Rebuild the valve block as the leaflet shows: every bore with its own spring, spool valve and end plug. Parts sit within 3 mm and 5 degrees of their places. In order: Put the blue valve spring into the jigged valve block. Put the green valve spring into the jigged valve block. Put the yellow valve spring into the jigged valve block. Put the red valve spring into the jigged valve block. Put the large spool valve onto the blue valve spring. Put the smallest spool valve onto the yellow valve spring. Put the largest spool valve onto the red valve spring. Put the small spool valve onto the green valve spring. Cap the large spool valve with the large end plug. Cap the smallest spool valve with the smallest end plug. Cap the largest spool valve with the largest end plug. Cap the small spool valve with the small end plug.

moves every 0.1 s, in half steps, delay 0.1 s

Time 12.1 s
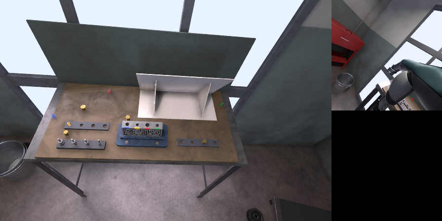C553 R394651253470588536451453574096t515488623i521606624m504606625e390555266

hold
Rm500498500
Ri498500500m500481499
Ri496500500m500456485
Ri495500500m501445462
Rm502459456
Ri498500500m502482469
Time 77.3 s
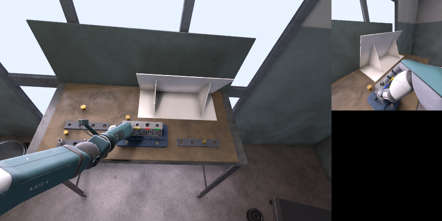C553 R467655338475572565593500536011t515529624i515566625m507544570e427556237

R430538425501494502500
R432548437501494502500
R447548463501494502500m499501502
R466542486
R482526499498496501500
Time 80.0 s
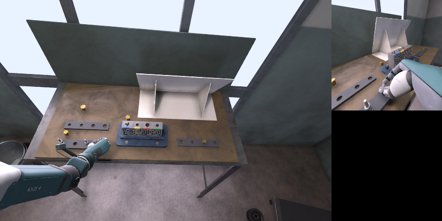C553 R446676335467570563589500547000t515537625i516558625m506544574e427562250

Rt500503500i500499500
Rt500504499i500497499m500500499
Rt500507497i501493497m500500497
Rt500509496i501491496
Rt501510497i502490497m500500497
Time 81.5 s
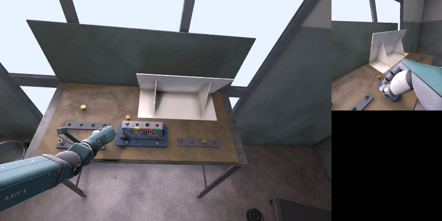C553 R458653340471570565592500540000t515539625i516556625m506544565e425555236

R589460532500514500500
R592470532500512500500
R590482530499512498500
R574506523500510500500
R551524516502506499500
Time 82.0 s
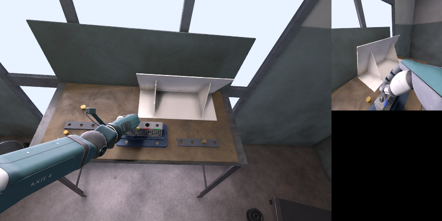C553 R481646348479571567595501530000t515539625i516556625m506545563e432559241

R529522508
R511510501502502499500
hold
hold
hold
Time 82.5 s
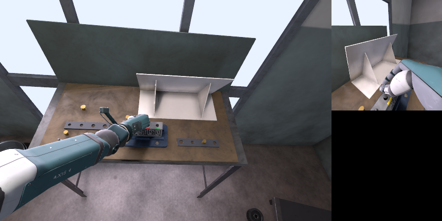C553 R486649350480570568596500528000t515539625i516556625m506545563e434561244

R500502500
R500504500
R500506500
R500508500
R500510500
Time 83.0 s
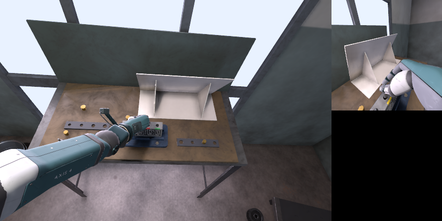C553 R486651350480570568596500528000t515539625i516556625m506545563e434561245

R498510501
R498508501
R500504500
hold
hold
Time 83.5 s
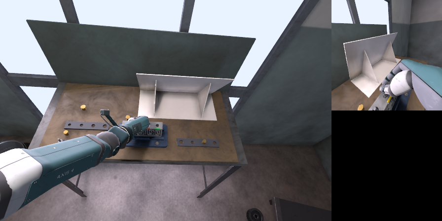C553 R486652350480570568596500528000t515539625i516556625m506545563e435562245

R500500500
R500502500
R500512500
R500522500
R500532500
R500536500
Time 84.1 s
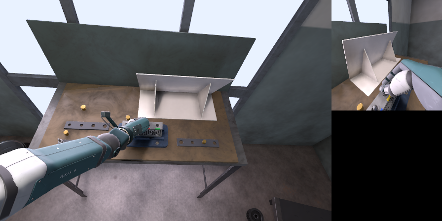C553 R486657350480570568596500528000t515539625i516556625m506545563e436563247

R500532500
R499526498
R499514498
hold
R500502500
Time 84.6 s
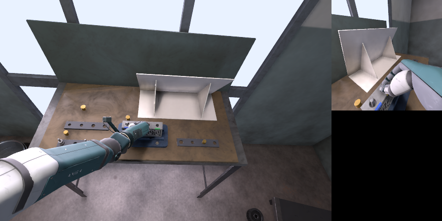C553 R486662350480570568596500528000t515539625i516556625m506545563e438565250

hold
R500500500t502507498i501493498
R500498500t500502499i500498499
R500498500t500499500i500501500
R500496500t500497500i500503500
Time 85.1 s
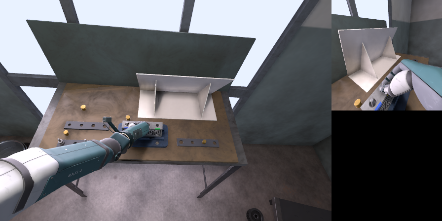C553 R486662350480570568596500528000t515538625i516557626m506545563e438566250

R500494500t500495500i500505500
R499480498t500489499i499509499m500498503
R492464496500498500500t500492500i499506500m500499504
R465456485499496498500i499503500m500499508
R435460470497492500500t500499500m500500505
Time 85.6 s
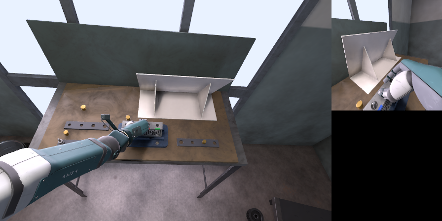C553 R483656349480571568596500529011t515528625i516566625m506544567e434562246

R415470463498488501500
R406482462500488500500m500500502
R403494462499486498500m500500502
R401500462497484500500m500500502
R397502464497482500500m500500502
